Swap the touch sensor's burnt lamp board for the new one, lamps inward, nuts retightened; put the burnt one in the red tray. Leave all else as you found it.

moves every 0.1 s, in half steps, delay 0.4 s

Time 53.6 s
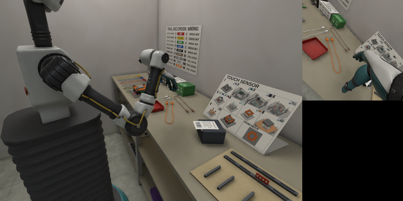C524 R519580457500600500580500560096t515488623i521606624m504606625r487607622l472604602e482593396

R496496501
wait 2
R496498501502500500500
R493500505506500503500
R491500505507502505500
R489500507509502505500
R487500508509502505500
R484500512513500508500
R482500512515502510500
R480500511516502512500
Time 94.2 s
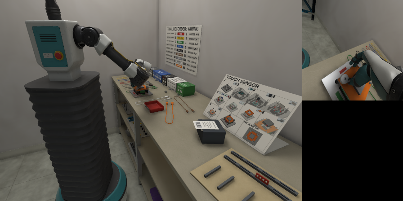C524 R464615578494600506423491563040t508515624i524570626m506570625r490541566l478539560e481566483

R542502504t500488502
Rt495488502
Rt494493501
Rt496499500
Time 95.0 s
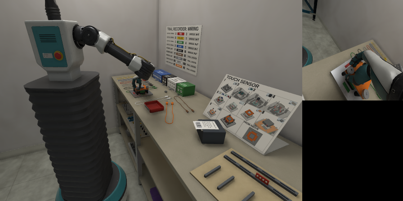C524 R470615571493600506423491564034t518521625i524570626m506570625r490541566l478539560e490554476

R498498500
hold
hold
R497496522
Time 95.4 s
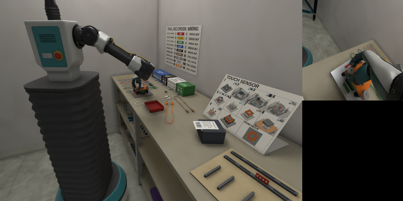C524 R469615571493600506423491564032t516523625i524570626m506570625r490541566l478539560e490554476

R494498542
R475498547
R455498536t498505499
R445496505t500508499
R455496476t504509499
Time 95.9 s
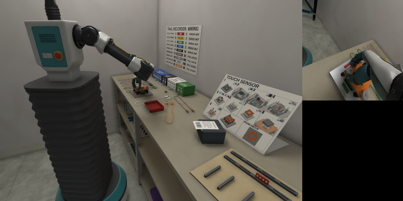C524 R470615573493600506423491564035t517520625i524570626m506570625r490541566l478539560e489555477

R484498451t507507499
R515500448t507501500
R541500465t504498500
R551500495t502493502
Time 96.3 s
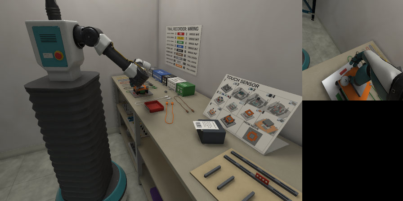C524 R461614577493600506423491563029t510526624i524570626m506570625r490541566l478539560e481566481

R539498528t499494501
R514498548t495494501
R477498551t493497500
R452496538t493503500
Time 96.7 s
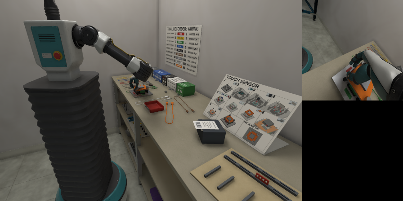C524 R467614570493600506423491564026t521529623i524570626m506570625r490541566l478539560e490555476

R445496503t499505500
R455498472t502505500
R488498452t502502500
R519498450t503499500
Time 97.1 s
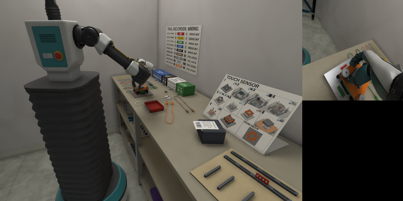C524 R468615577493600506423491564036t513519624i524570626m506570625r490541566l478539560e485562482

R545498470
R551500497t499495501
R534498529
R508498547t497499500
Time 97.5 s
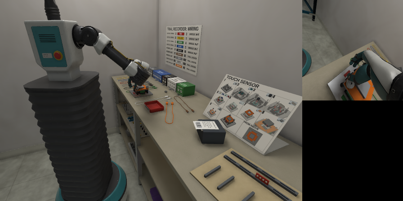C524 R462614571494600506423491564027t516528624i524570626m506570625r490541566l478539560e486559476

R475496549t499500500
R453496534
R447496501t502503499
R459498472t503503499
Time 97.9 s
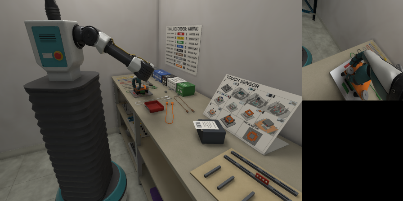C524 R470615573493600506423491564033t515522625i524570626m506570625r490541566l478539560e489556477

R490498452
R519498450
R543498470t500497501
R549498495498502500500
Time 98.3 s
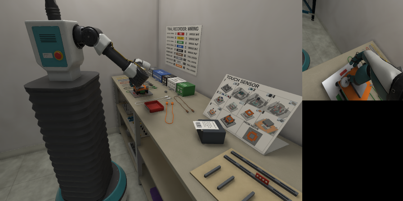C524 R461614576493600506423491563030t514525624i524570626m506570625r490541566l478539560e481566481

R536496505493512493500t498498501
R516492504487526488500t498499500
R500494500489542488500t499500500
R496494499495552495500
